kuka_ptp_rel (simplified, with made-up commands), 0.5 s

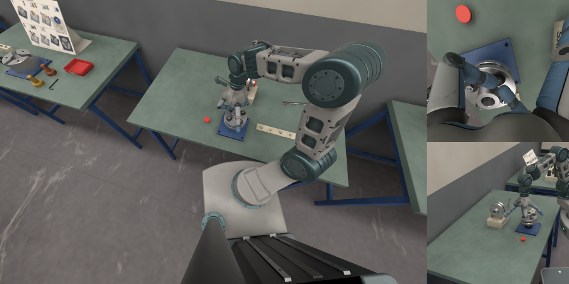R joints 70 -100 16 107 0 57 116, 434 26 103, 0 0 -100, 7 -100 0, 8, tips 0 -13 128, 124 0 138, 0 14 129, -124 0 138. Torso joints 584. Base. Camera 0 158 684, 42 -4 -91, -9 -100 0

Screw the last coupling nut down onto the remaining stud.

PTP_REL {A1 0.87, A2 -0.77, A3 1.50, A4 0.49, A5 -0.15, A6 -1.96, A7 -38.68}
GRIP(8.2)
SET_middle({middle_x 0.0, middle_y -3.4, middle_z -4.8})
SET_torso({t1 0.9})
